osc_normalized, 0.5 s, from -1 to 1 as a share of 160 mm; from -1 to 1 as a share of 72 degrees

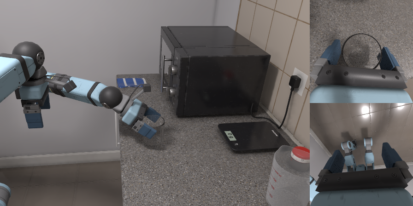R 573 -140 186, 0 0 -100, 0 -100 0, 94. L 917 -58 75, 81 -24 -53, -29 -96 0, 94. Camera 788 -878 617, 14 87 -48, 99 -14 3

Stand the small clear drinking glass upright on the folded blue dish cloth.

[0.000, 0.000, 0.000, 0.000, 0.000, 0.000, -1.00, 0.000, 0.000, 0.000, 0.000, 0.000, 0.000, -0.83]
